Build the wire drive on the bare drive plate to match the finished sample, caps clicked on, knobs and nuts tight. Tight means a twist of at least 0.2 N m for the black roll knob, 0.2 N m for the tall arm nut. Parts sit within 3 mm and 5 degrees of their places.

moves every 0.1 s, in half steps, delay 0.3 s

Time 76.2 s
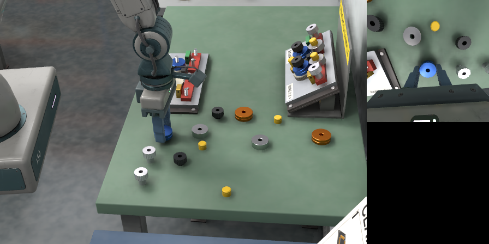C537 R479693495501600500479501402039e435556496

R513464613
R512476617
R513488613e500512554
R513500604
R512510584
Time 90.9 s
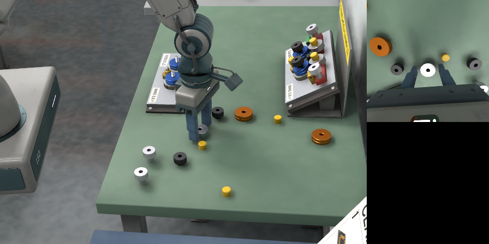C537 R499697496501600501453501412049e448566499

R499486504
R497456512500498500491
R495432535500492500500
R493426572500482500500
R488438605497474501500
R487456624497472501500
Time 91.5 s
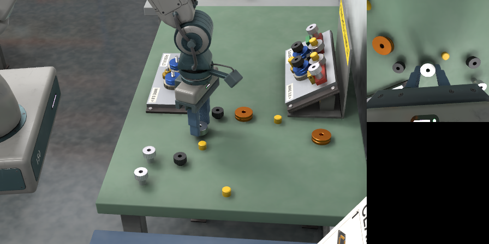C537 R499692497501600501454501411035e443562501

R486474628500470500500
R486490623502472501500
R487506604502476501500
R492520574500482500500e507516542
R497524540500490500500
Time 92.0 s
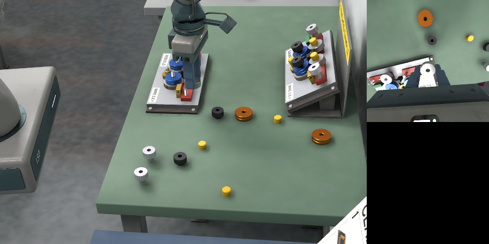C537 R495680529501600500478500402035e435559511

R499514514
hold
hold
hold
R500500500
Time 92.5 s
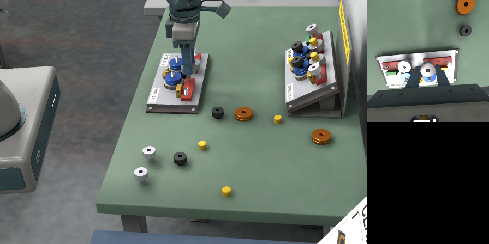C537 R494683539500600500486500401035e436561517

R501502498
R501504498501500498500
R501506498
R498508499
R498512499
R500512500
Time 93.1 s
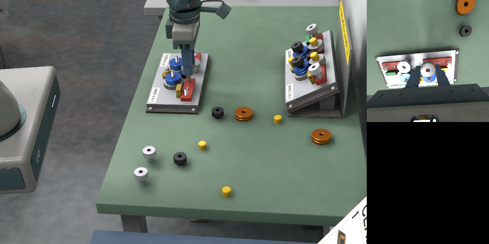C537 R494684539501600500486500401035e436562517

R500512500
R500510500
R500510500
R501510498
R501512498
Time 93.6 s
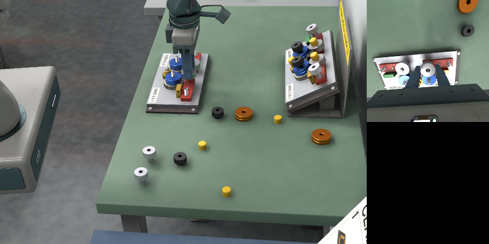C537 R494687539501600500486500401035e438563518

R500512500
R500510500
hold
hold
R500500500500500500513
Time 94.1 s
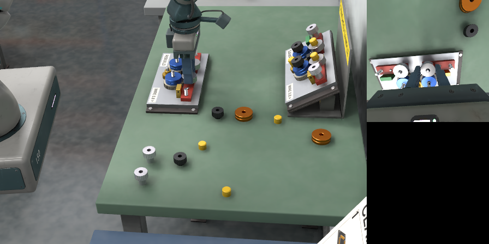C537 R494690539501600500486501401035e440564519

hold
R500498500
R500480500
R501458498500498500500
R509452482500480500500
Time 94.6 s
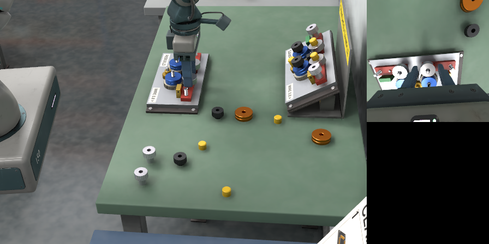C537 R494691539501600500486500401048e440565519

R521462459500458500500
R536482430500432500500
R546496411499412502500
R550510406499404502500
R549518410500408500500
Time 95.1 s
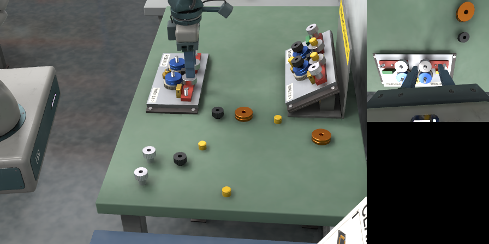C537 R497682534501600500506500400048e438561511

R536522430500426500500
R525524452501448498500
R514518475500472500500
R506508490500490500500
hold
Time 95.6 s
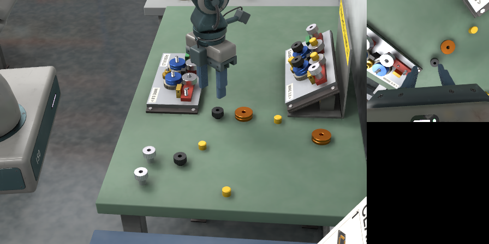C537 R508685512500600500572500430048e448565496

hold
R500516500500500500493
R500532500
R501542498
R501538498
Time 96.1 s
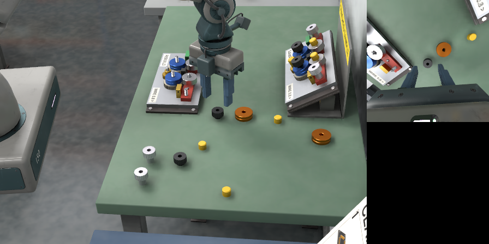C537 R509687510501600500577500436048e449566495

R500530500
R500520500
R500510500
hold
hold
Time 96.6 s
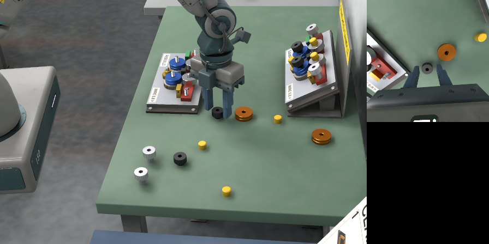C537 R509696510500600500577500436041e454570496

R500500500500500500477
hold
hold
hold
R499494502501500498492
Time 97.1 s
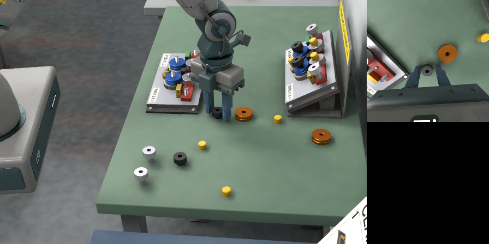C537 R509697510500600500577500436024e454571496

R496472505501498498500
R492446516500492500500
R477430542499476502500
R462430573500460500500
R451444597500448500500
R447460606500442500500
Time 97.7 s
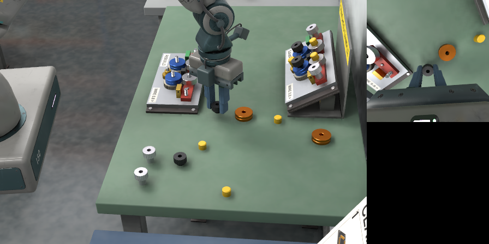C537 R508690512501600501580500439024e449565496

R446474610499440502500
R446484610500440500500
R447494606500444500500
R452504595500448500500
R466516570500462500500
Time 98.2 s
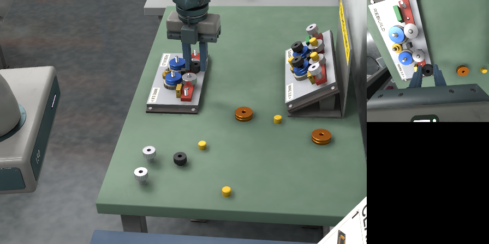C537 R496678538501600500599499483024e440560503

R479522543500476500500
R490516520
hold
hold
hold
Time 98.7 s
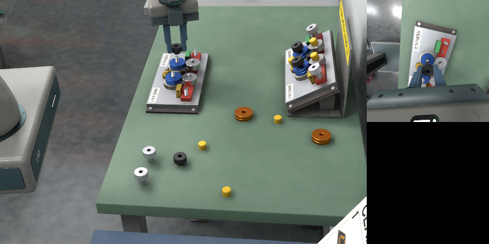C537 R486681556501600500598499518024e441562510

R500502500
R500504500
R502508501
R502510501
R500512500
R500512500
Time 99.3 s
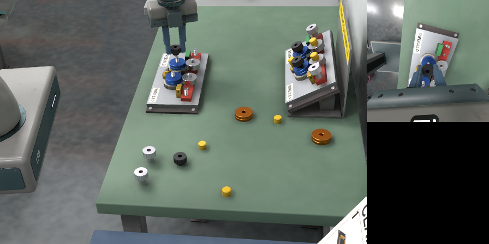C537 R486682557501600500598499518024e441563510

R500512500
R500512500
R501512498
hold
hold
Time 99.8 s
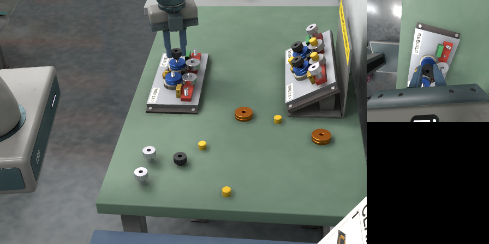C537 R486685557501600500598499518024e443564511

R500502500500544500500
R500502500502590501500
R500500500502612501500
R500500500500614500500
R500500500500614500500
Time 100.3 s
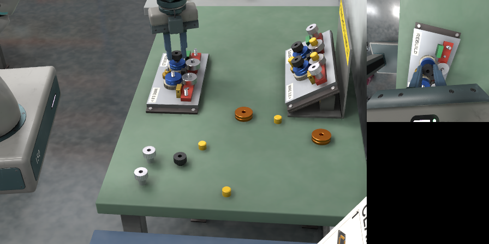C537 R487686557501600500600499499024e442564514

R500500500500616500500
R500500500500614500500
R500500500500614500500
R500500500502614501500
R499500502502614501500
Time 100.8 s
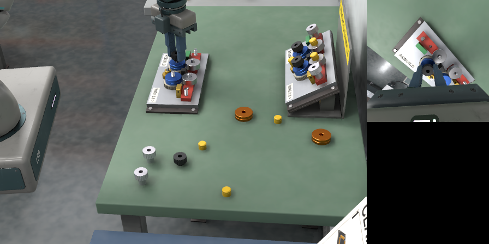C537 R486686557501600501552500415024e436563522

R499500502502612501500e474504537
R499500502502612501500
R502500501502614501500
R502500501502614501500
R502500501500614500500
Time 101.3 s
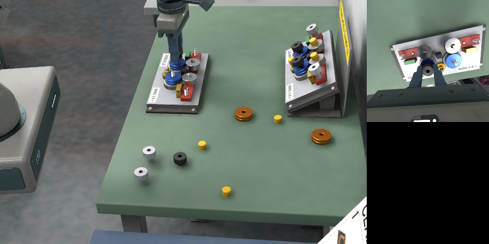C537 R486686557501600501447501415024e430564530

R502500501500614500500
R502500501500614500500
R502500501502614501500
R504500501502612501500
R504500501500606500500
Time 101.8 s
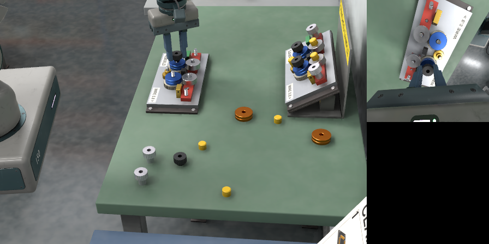C537 R486686557501600501400501500024e425566539

R504500501500568500500
R504500501500528500500
hold
hold
R500500500
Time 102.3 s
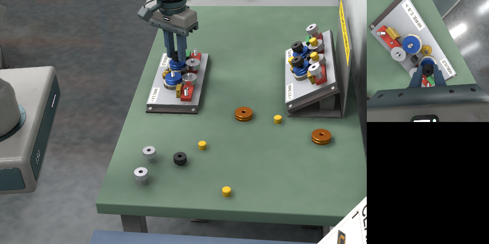C537 R486686557501600501423500564024e421569545

hold
hold
hold
R502500501500450500510
R502500501500402500509
R502500501501376498500
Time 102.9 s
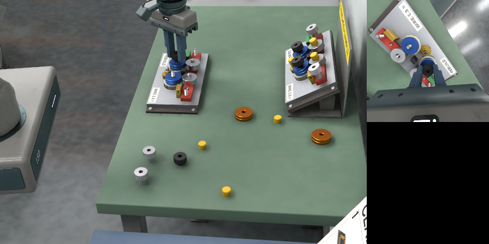C537 R486686557501600501422500563024e421569545

R500500500501374498500
R498500499498374499500
R500498500498374499500
R500500500500374500500
R501500498500376500500
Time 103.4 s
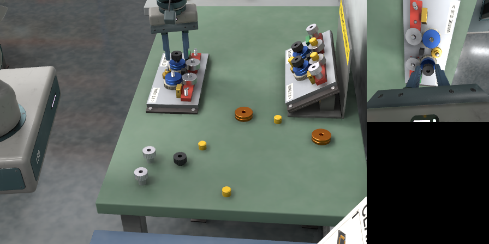C537 R486686557501600501404501472033e426565536

R499500497500376500500
R498500499500376500500
R500500500500374500500
R500500500500374500500
R500500500498376499500
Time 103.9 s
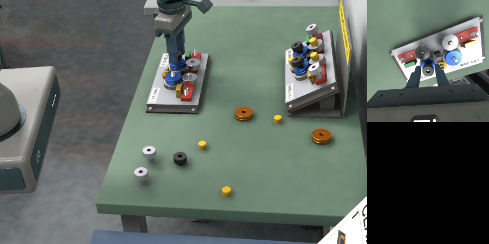C537 R486686557501600501493501400033e433563527

R498500499498376499500
R500500500500376500500
R500500500500374500500
R500500500500374500500
R498500499500376500500
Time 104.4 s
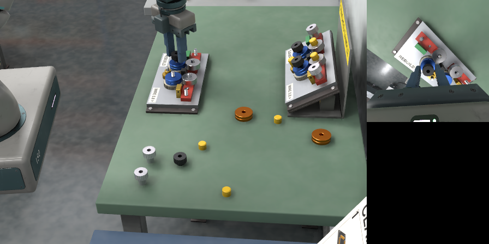C537 R486686557501600501580499440033e439564518

R500500500500376500500
R500500500500374500500
R500500500500374500500e523508470
R498500499500376500500
R498500499500376500500
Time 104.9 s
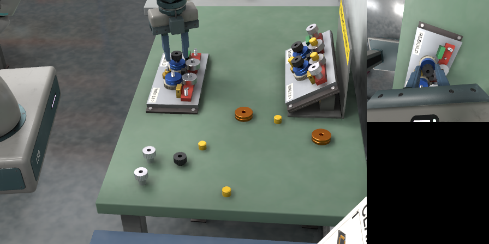C537 R487686557501600501589499545033e445565509

R500500500500376500500
R500500500500374500500
R500500500501382498500
R500500500500424500500
R500500500500470500500
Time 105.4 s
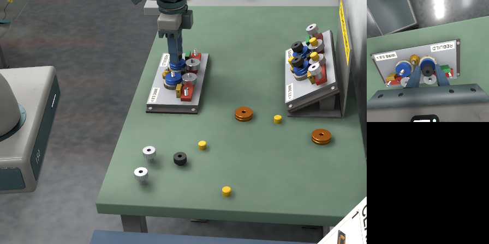C537 R487686557501600501499500600033e452569500

hold
hold
R501500498500550500481
R501500498500600500500
R499500502500624500500
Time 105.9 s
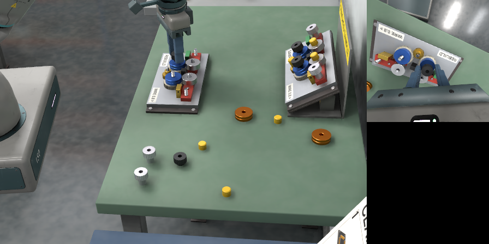C537 R487686557501600501468500595033e454571498

R500500500500626500500
R500500500500626500500
R500498500500626500500
R500498500500624500500
R500498500500624500500
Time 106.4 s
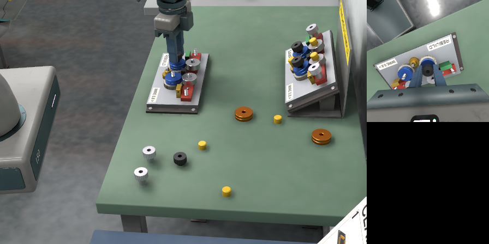C537 R487686557501600501560499580025e448566506

R500498500500626500500
R500498500500626500500
R500498500500626500500
R500498500500624500500
R500498500500624500500
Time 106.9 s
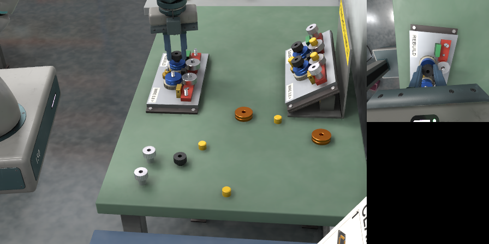C537 R487686557501600501598499481025e441564515

R500498500502626501500
R500498500502626501500
R500498500500626500500
R500498500500624500500
R500498500500624500500
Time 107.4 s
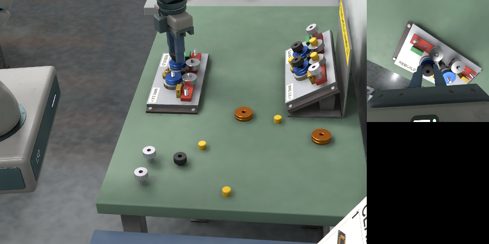C537 R487686557501600501527501404025e436563523

R500498500500624500500
R500498500502626501500
R502498501502626501500
R502498501500626500500e471510540
R502498501500624500500
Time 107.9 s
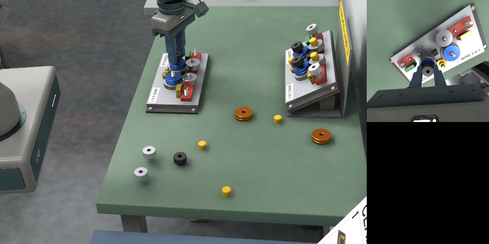C537 R486686557501600501419501441025e430564532

R502498501500624500500
R502498501500626500500
R502498501500618500500
R504498501500576500500
R504498501501530498500
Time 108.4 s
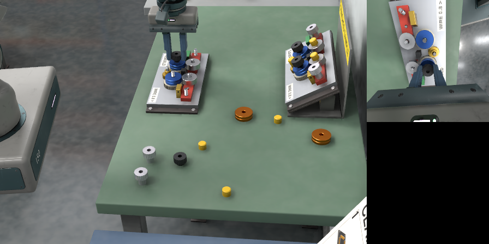C537 R486687557501600501411500546025e423568542

hold
hold
R500500500500500500500
hold
hold
hold
